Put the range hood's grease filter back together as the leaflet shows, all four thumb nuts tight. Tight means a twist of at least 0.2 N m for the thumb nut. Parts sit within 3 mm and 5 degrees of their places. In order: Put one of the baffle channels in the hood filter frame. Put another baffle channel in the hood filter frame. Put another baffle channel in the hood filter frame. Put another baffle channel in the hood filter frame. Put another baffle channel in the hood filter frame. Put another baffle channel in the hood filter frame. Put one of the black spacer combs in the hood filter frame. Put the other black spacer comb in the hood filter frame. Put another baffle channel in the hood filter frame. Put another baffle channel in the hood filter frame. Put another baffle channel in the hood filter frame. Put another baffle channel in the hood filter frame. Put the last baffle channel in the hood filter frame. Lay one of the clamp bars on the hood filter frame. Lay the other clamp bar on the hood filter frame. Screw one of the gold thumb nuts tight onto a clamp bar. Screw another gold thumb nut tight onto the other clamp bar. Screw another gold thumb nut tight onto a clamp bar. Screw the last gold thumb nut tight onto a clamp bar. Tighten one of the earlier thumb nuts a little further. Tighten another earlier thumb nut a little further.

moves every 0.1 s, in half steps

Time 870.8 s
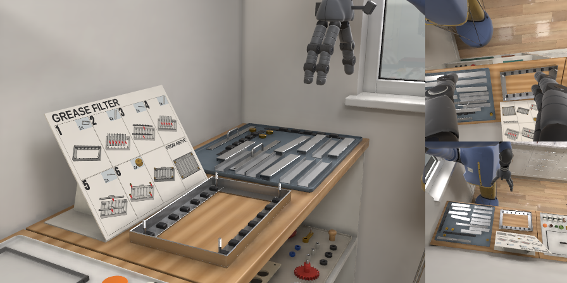C516 R565537525501600499437500423152t500408677i515590678m485590678e603448628

R501498498
R501498498
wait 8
B499503500
B498509501
B496518502
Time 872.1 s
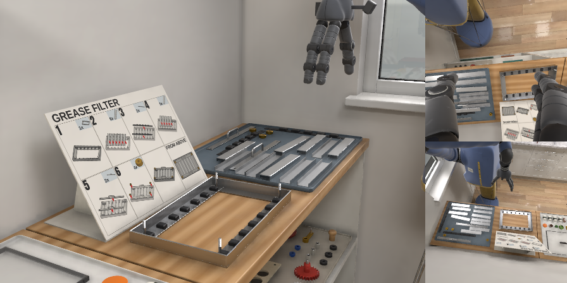C516 R565537524500600499437499423152t500408677i515590678m485590678e602448626

B493527503
B491535504
B490543506
B488550506
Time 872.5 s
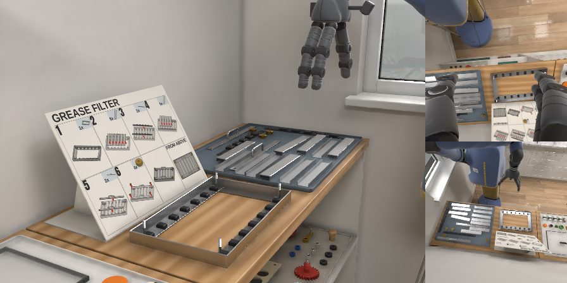C516 R559537510501600499438500422152t500408677i515590678m485590678e595448610

B486556507
B486560507
B485564508
B484566508
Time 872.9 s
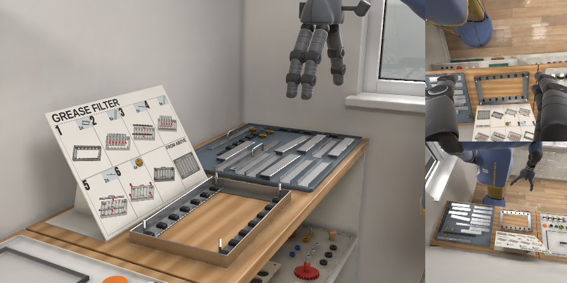C516 R547537481500600499439500420152t500408677i515590678m485590678e582448584

B484566508
B484566508
B484564508
B485561508
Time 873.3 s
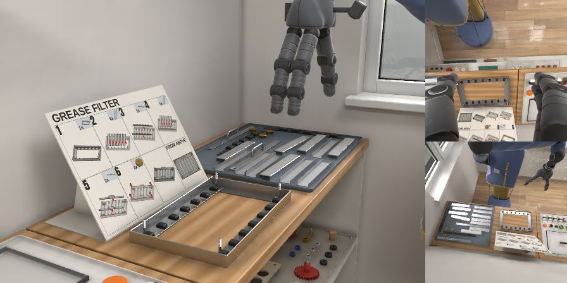C516 R537537454501600499441500419152t500408677i515590678m485590678e568448555

B486557507
B487550506
B489544505
B491537504
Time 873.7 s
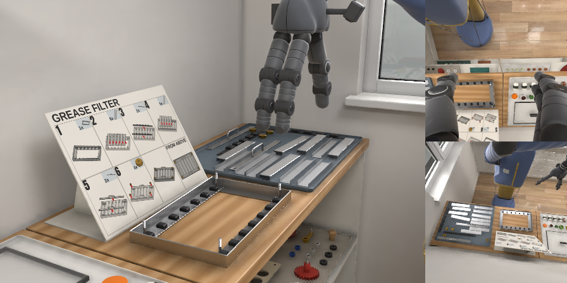C516 R528537426501600500443500418152t500408677i515590678m485590678e558448532

B493528503
B496520503
B498511502
hold
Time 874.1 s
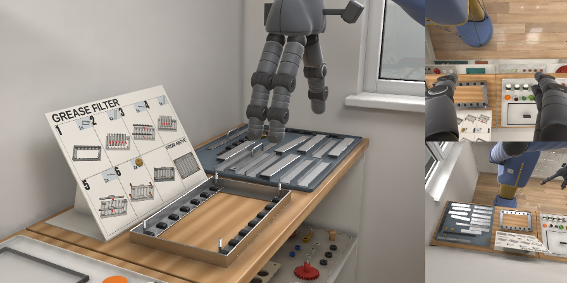C516 R525537416501600500444500417152t500408677i515590678m485590678e554448522

hold
hold
hold
hold
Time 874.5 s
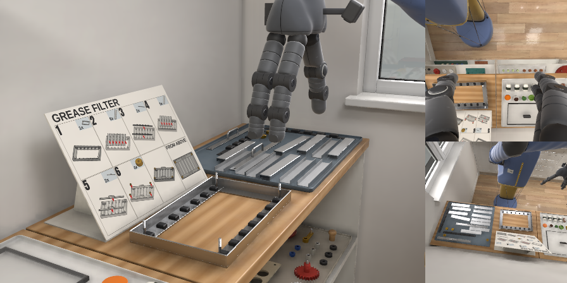C516 R525537416501600499444500417152t500408677i515590678m485590678e554448522

R502496498
R502488500e499492504
R502480500e498482502
R502470500e498472502
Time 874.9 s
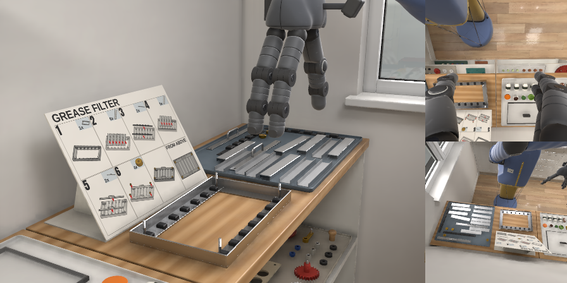C516 R525535416501600499444500417152t500408677i515590678m485590678e554445522

R504462497e498466502
R502452498e500458502
R502446498e502454502
R502450500e502456502
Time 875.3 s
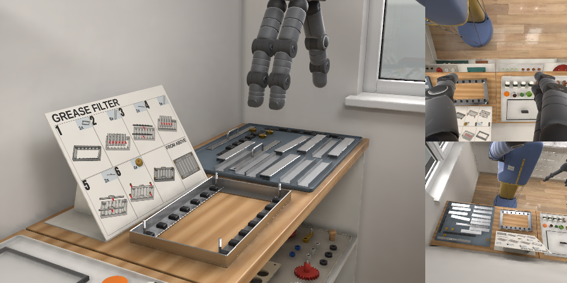C516 R525525416501600499444500417152t500408677i515590678m485590678e555436522

R502456500e500460502
R502460500e498462502
R502458498e498462502
R502456498e498460502
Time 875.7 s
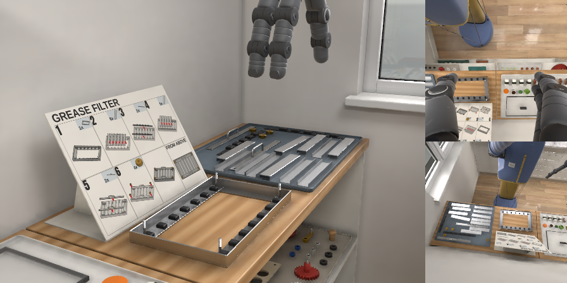C516 R525515416501600499444500417152t500408677i515590678m485590678e555427522

R504456497e498458502
R504456499e498458502
R502454500e500458502
R502458498e498462502
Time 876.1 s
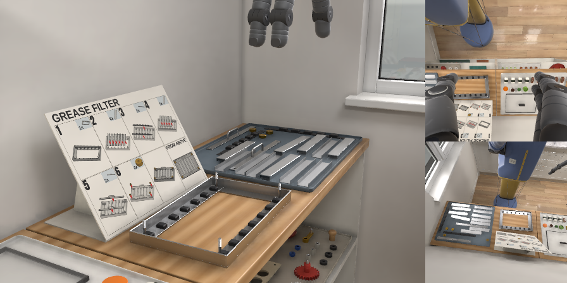C516 R525507416501600499444500417152t500408677i515590678m485590678e555417522

R502458498e498462502
R502456498e498460502
R502456500e499458504
R504456499e498458502
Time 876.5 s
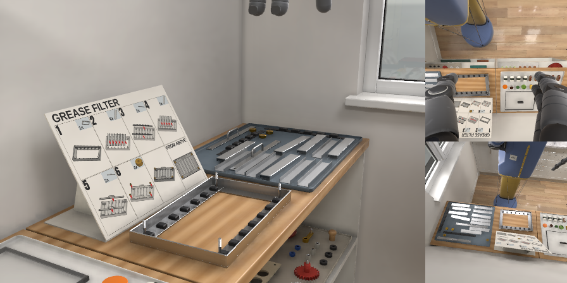C516 R525496416501600499444500417152t500408677i515590678m485590678e555408522

R504454497e500460502
R502458498e500462502
R502462500e498464502
R502460500e498462502
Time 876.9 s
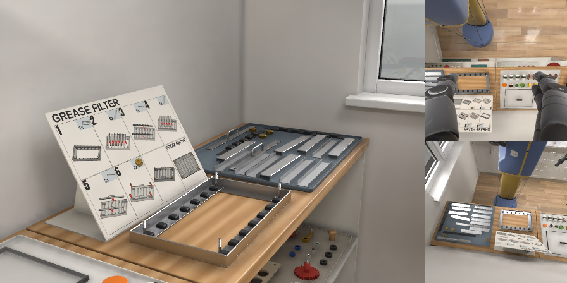C516 R525489416501600499444500417152t500408677i515590678m485590678e555399522

R502458498e498462502
R504462497e496464503
R504468497e494466503
R502476498e495474505
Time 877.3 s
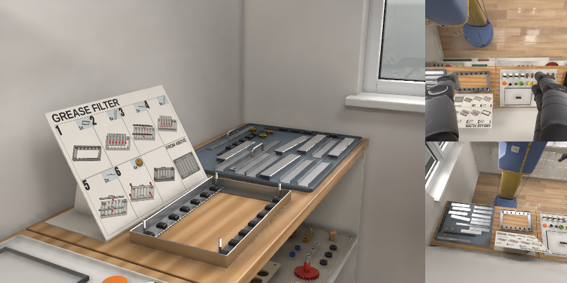C516 R525480416501600499444500417152t500408677i515590678m485590678e555391522

R502486498
hold
hold
hold
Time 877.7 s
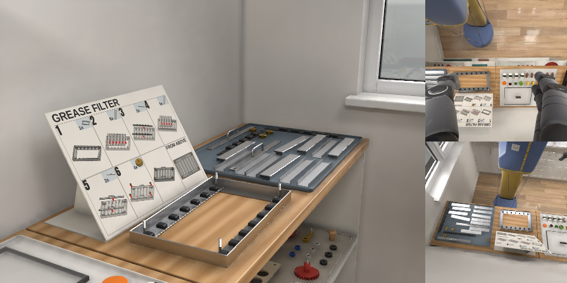C516 R525478416501600499444500417152t500408677i515590678m485590678e554389522

hold
E498501
E481507
R502498500 E453517
E426527
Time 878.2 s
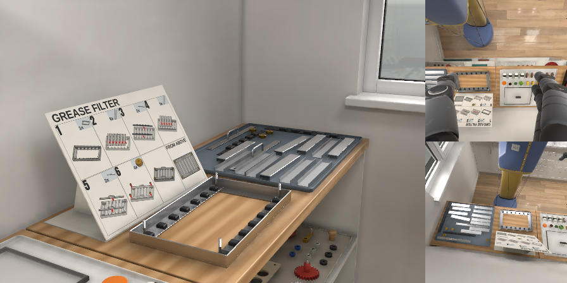C516 R525478416501600499444500417152t500408677i515590678m485590678e554389522

E414531
E423528
E451518
hold
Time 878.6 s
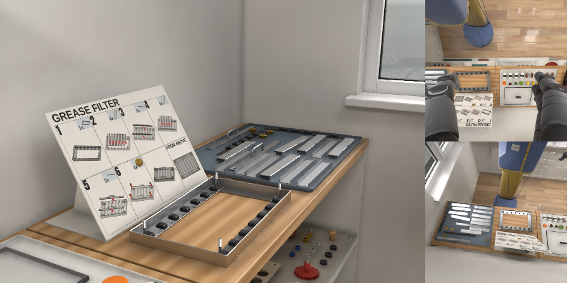C516 R525478417501600499444500417152t500408677i515590678m485590678e554389522

hold
hold
hold
hold
hold
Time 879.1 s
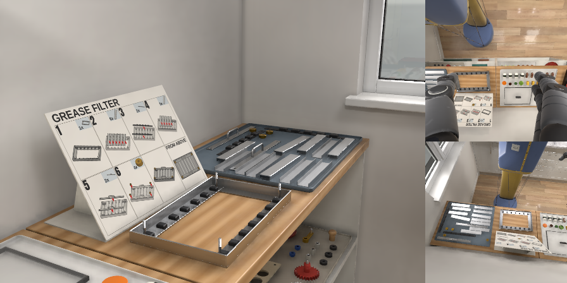C516 R525478416501600499444500417152t500408677i515590678m485590678e554389522

R509514516t500505500i500495500m500495500e516484520
R515530539t500512500i500488500m500488500e539466539
R522544560500496500500t500511500e554456553
R525554575500490500500t500510499i500490499m500490499e547472565
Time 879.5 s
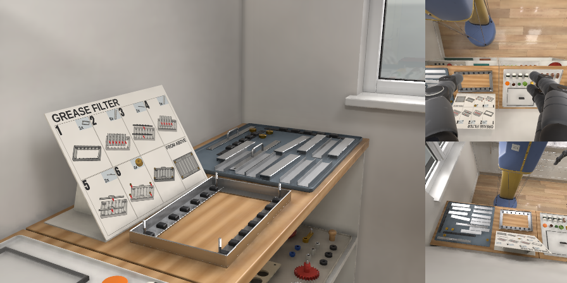C516 R528486426500600500446500416136t500420677i515578678m485578678e562382528

R527558581500486500500t500507499i500489499m500489499e523502576
R526560579499482498500t500506500i500489500m500489500e508524582
R522560577499478498500t500506500i500488500m500488500e504528580
R523562576500476500500t500507500i500487500m500487500e506530576
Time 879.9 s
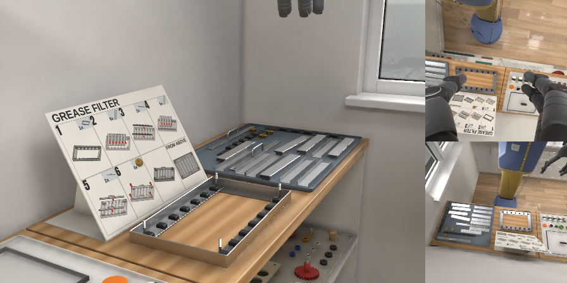C516 R533500445501600499459500409114t500428677i515565678m485565678e565385545

R525560575500476500500t500508500i500488500m500488500e508530572
R525560575502476499500t500508500i500488500m500488500
R526560577502474499500t500508500i500488500m500488500
R525560578501472502500t500509500i500488495m500488495
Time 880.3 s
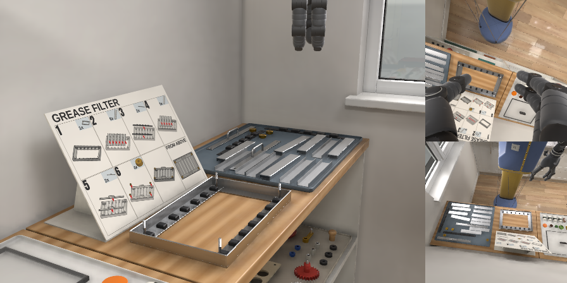C516 R539514462501600499478499403090t500438677i515550678m485550678e567392560

R523560576501470502500t500509500i500488490m500488490e518532568
R524560576502470499500t500510500i500487483m500487483e519532562
R525560575502470499500t500510500i500488487m500488487e520536564
R525562575503470501500t500511493i500489492m500489492e521540566
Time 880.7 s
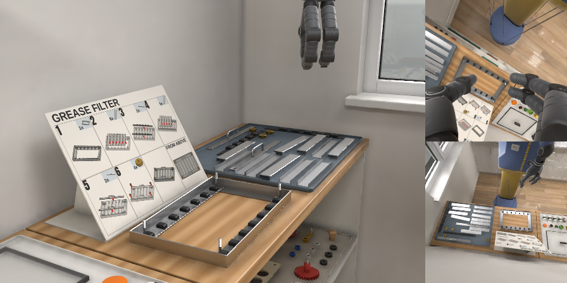C516 R544528480500600499501499400061t500450677i515533661m485533661e572400575

R523560576503470501500t500512488i500491498m500491498e523542565
R523560576502468499500t500512484i500495499m500495499e527544567
R525560575500468500500t500512488i500497500m500497500e529546567
R524558573501470502500t500510493
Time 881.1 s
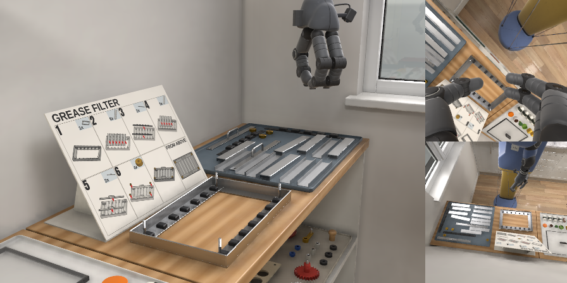C516 R549542498501600499525499403038t500466660i515526660m485526660e577409590

R523560576503468501500t500507498
R523560576503468501500t500503501
R525560575503470501500t500496503i500497499m500497499e545556569
R525560575503470501500t500503500i500499500m500499500e550552565
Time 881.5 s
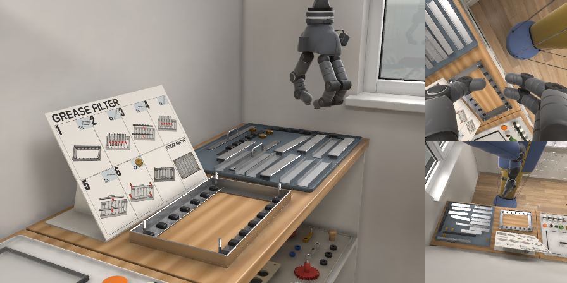C516 R554556515500600500548500412034t500469660i515525660m485525660e586421604

R525560575501470502500e558552562
R523558576501470502500i500501500m500501500
R522558575502472499500e564574568
R521556573503474501500e566578564
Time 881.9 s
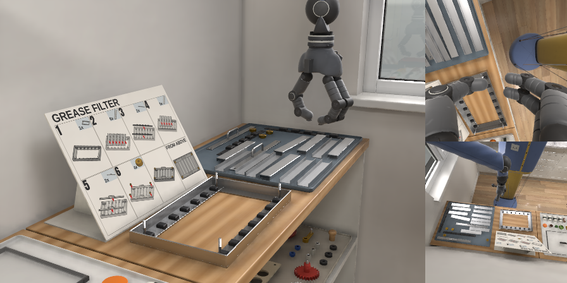C516 R559570533501600499566499425030t500473659i515525660m485525660e598435618

R524558573503476501500e574564558
R524558573501476502500e580556549
R524560573501476502500e578554543
R523560576503476501500
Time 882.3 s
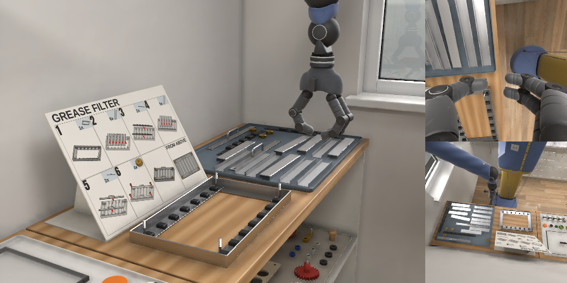C516 R564584550500600499579500439030t500473659i515525660m485525660e615448629

R522560575503478501500
R522560577501482502500e594568537
R522558575501488502500e596578533
R524556573503492501500e586566526
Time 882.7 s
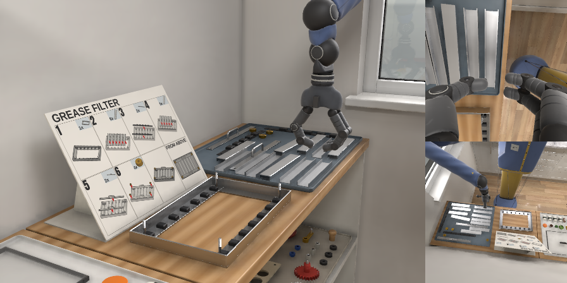C516 R569598568500600500586500449030t500473659i515525660m485525660e633461637

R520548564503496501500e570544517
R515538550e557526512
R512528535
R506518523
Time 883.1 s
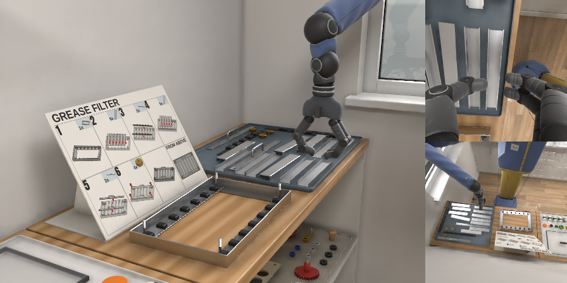C516 R572606578500600500587500450030t500473659i515525660m485525660e644468639

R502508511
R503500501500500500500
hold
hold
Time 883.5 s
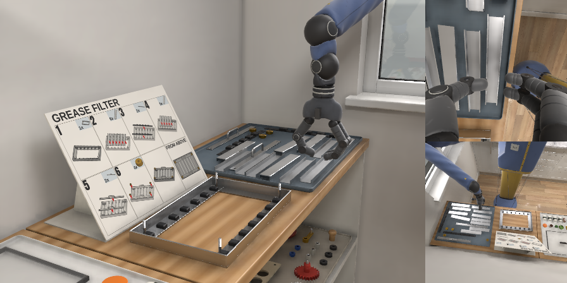C516 R573607580500600500587500450030t500473659i515525660m485525660e646469640

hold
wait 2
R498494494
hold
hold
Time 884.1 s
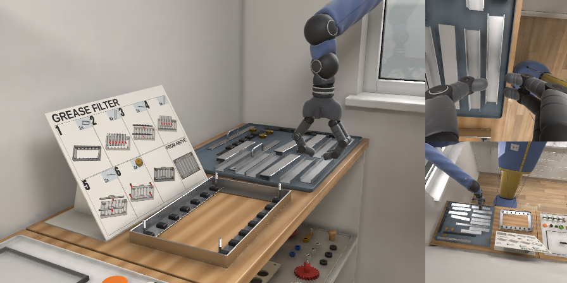C516 R573607579500600500587500450030t500473659i515525660m485525660e645469640

R503498501
R509500516e538518505
R513500533e558534506
R514500534
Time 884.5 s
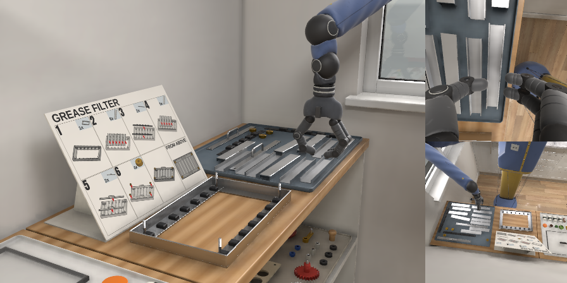C516 R574607583500600500587500450030t500473659i515525660m485525660e651472640

R511500526
R504498512
hold
hold
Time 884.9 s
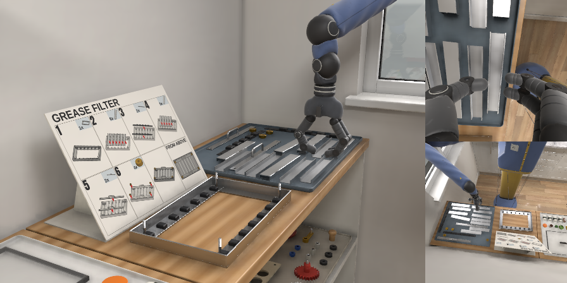C516 R575607587500600500587500450030t500473659i515525660m485525660e655473641

R501498497
hold
hold
hold
R502498499
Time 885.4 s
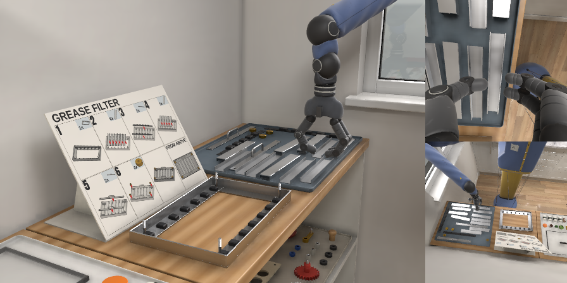C516 R575608587500600500587500450030t500473659i515525660m485525660e655473641

hold
hold
hold
R499510496t500497500i500503500m500503500
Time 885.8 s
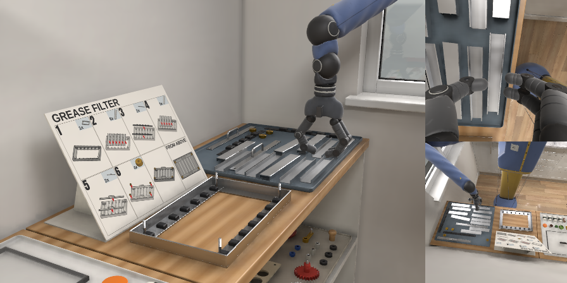C516 R575608588500600500587500450030t500473659i515526660m485526660e656473641

R498526494
R498532494i500502500m500502500
R499530496
R501524497
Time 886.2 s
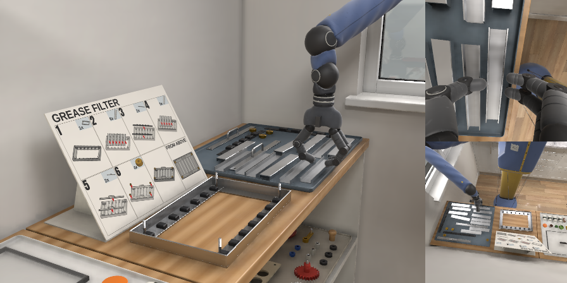C516 R575615587500600500587500450035t500470659i515528660m485528660e653477641

R501516497
hold
R501500497
hold
hold
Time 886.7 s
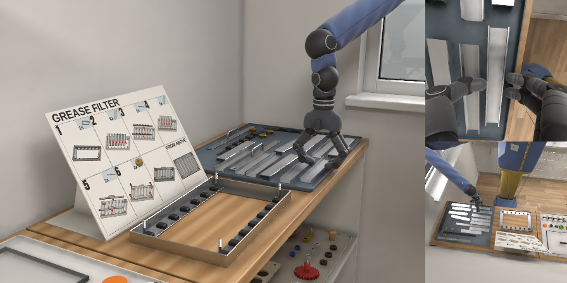C516 R575617587500600500587500450034t500471658i515528660m485528660e653479641

Rt500505500i500496500m500496500
Rt500511500i500488500m500488500
Rt500504499i500498499m500498499
Rt500506497i500495498m500495498
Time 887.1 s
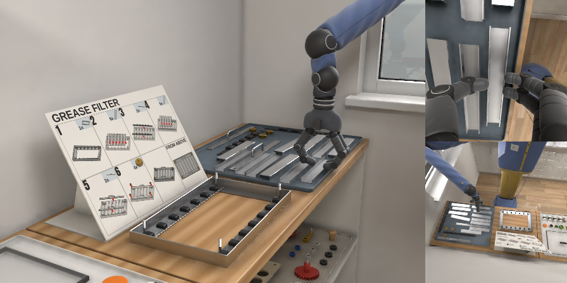C516 R575617587500600500587500450026t500475659i515524661m485524661e653479641

R501500497t500512493i500492495m500492495
Ri500490495m500490495
Rt500513493i500489495m500489495
hold
R501494497
R501472497
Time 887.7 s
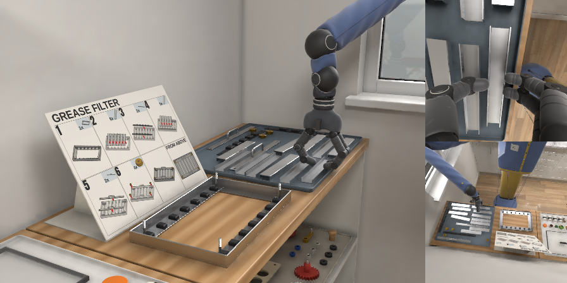C516 R575617587500600500587500450026t500476659i515524660m485524660e653479641

R496446491500502500500e507470500
R480434468500510500500
R459436444500518500500
R442454426500524500500
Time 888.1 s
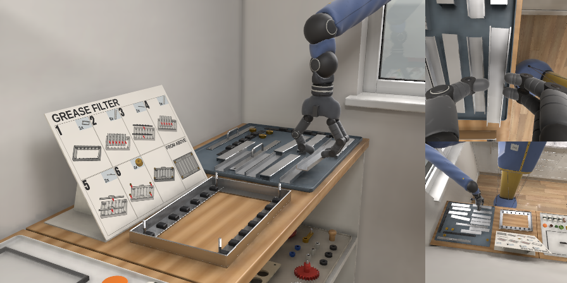C516 R572606583499600500584500446026t500476659i515524660m485524660e648472640

R435474416500530500500e391488483
R434490412499532498500
R434494412499534498500
R438496414500536500500
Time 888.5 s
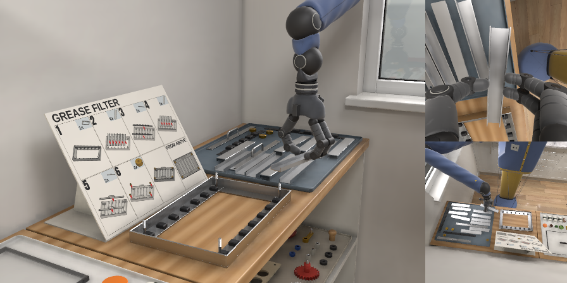C516 R556602563500600500567500426026t500476659i515524660m485524660e622471635

R438496414500538500500e395510464
R440498417498536501500e401508459
R439496418498536501500
R441496422498538501500
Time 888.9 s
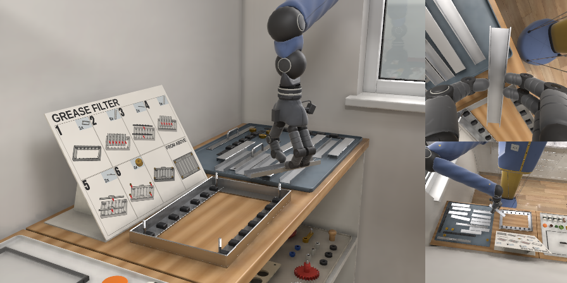C516 R542601545500600500543500410026t500476659i515524660m485524660e598473626

R441498422501538502500
R443498421501536502500e416514449
R441496422498536501500e420510448
R443496421498538501500e420490441
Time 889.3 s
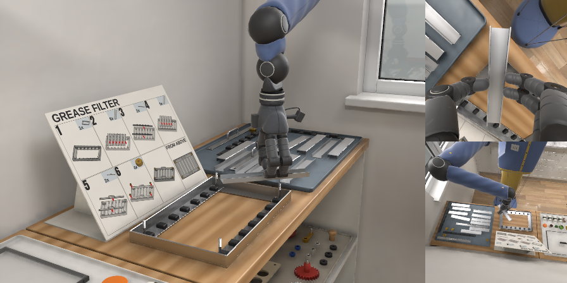C516 R529601528500600500515500401026t500476659i515524660m485524660e578476614

R440498420498538501500e418476430
R438496417501536502500e422488433
R439498416500536500500e431514436
R434494415498536501500e436520432
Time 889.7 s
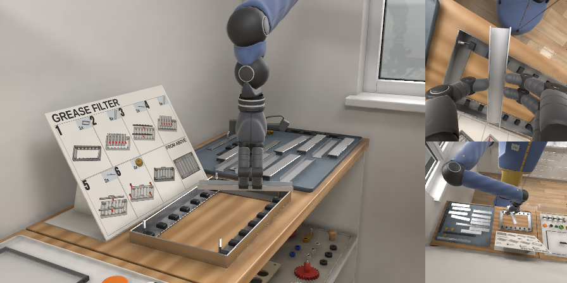C516 R515601510500600500487500401026t500476659i515524660m485524660e560473598

R437500412498536501500e435526431
R436498411499532503500e434498415
R434496412501530502500e433474410
R437500412500526500500e440494410
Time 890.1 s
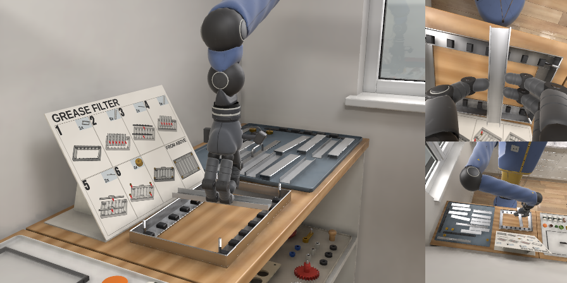C516 R501602491501600500462500408026t500476659i515524660m485524660e544473579

R438506417499520503500e452516424
R451520432499512503500e462530439
R459520448e472522449
R480528470e484524470
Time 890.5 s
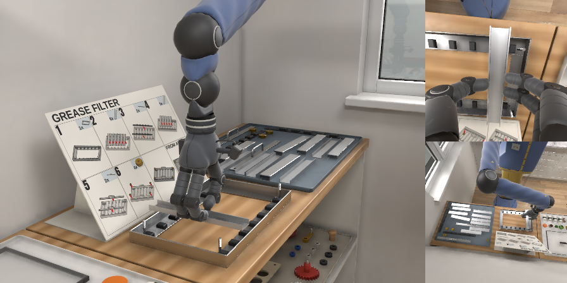C516 R488605476500600500452500412026t500476659i515524660m485524660e535476563

R496528488
R499510498
hold
hold
